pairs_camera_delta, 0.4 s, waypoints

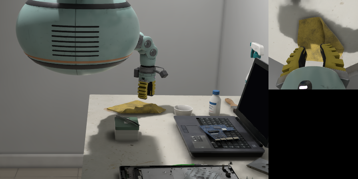R 52 21 1817, -3 96 27, -50 22 -83, 39. Camera 580, 3 -96 -27

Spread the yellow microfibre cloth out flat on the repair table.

position x=-37 y=+24 z=-21 rotation rx=+0.8 ry=-25.2 rz=-7.1 grip=+2
